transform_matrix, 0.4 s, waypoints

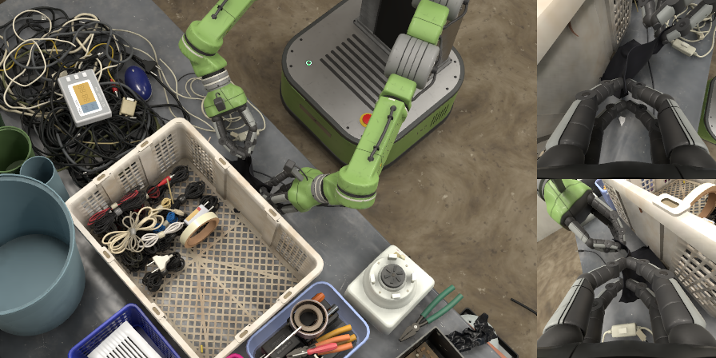R 623 153 88, 20 80 -56, 88 -40 -26, 0, tips 18 -5 147, 18 5 148, -18 5 148, -18 -8 150. L 633 259 54, 32 -62 -71, -92 -37 -10, 0, tips 18 3 147, 18 -9 149, -18 -5 148, -18 5 148. Camera 1145 805 1795, -28 -30 -91, -75 66 1
right matrix: 0.430 0.879 0.205 0.623 0.438 -0.402 0.805 0.153 0.790 -0.256 -0.557 0.088; gripper: 0.000; thumb: 0.018 -0.005 0.147; index: 0.018 0.005 0.148; middle: -0.018 0.005 0.148; ring: -0.018 -0.008 0.150
left matrix: 0.204 -0.924 0.322 0.633 -0.690 -0.369 -0.622 0.259 0.694 -0.096 -0.713 0.054; gripper: 0.000; thumb: 0.018 0.003 0.147; index: 0.018 -0.009 0.149; middle: -0.018 -0.005 0.148; ring: -0.018 0.005 0.148

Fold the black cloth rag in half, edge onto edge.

right matrix: 0.430 0.879 0.205 0.624 0.438 -0.402 0.805 0.152 0.790 -0.256 -0.557 0.089; thumb: 0.018 0.011 0.139; index: 0.018 -0.021 0.134; middle: -0.018 -0.020 0.135; ring: -0.018 0.021 0.134
left matrix: 0.205 -0.924 0.324 0.632 -0.691 -0.371 -0.621 0.259 0.693 -0.097 -0.714 0.053; thumb: 0.018 -0.014 0.139; index: 0.018 0.017 0.135; middle: -0.018 0.018 0.135; ring: -0.018 -0.018 0.135
